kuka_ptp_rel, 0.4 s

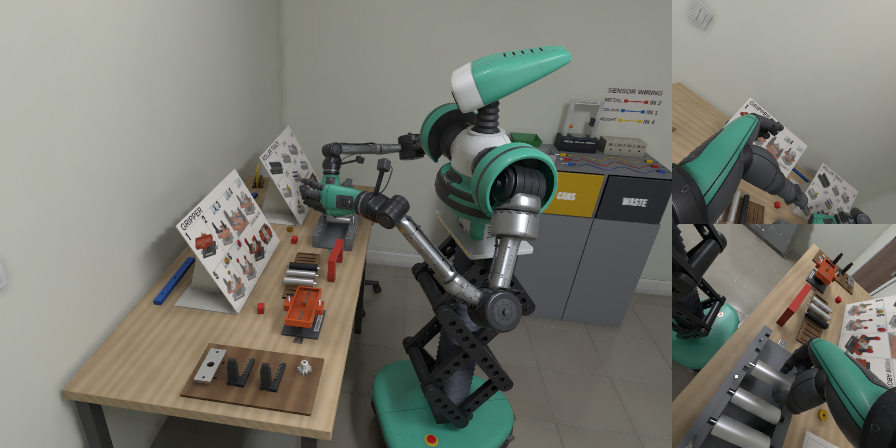R joints 3 63 -3 110 86 -84 -51, 363 -327 937, -13 -16 -98, 30 94 -19, 11, tips 15 28 124, 15 63 124, 7 45 63, -10 43 56, -22 41 51. L joints 16 31 -3 129 69 -50 68, 460 78 1226, 9 -99 -10, -100 -9 -2, 96, tips 15 12 123, 21 -106 124, 4 -106 125, -13 -107 122, -28 -104 102. Torso joints 333. Base. Camera 629 1160 1686, -16 -87 -47, -99 16 3

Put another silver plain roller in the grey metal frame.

R: PTP_REL {A1 -3.68, A2 0.48, A3 2.39, A4 1.65, A5 -1.51, A6 2.77, A7 0.21}
R: GRIP(0.0)
L: PTP_REL {A1 -0.03, A2 0.01, A3 0.02, A4 0.08, A5 -0.04, A6 -0.01, A7 0.05}
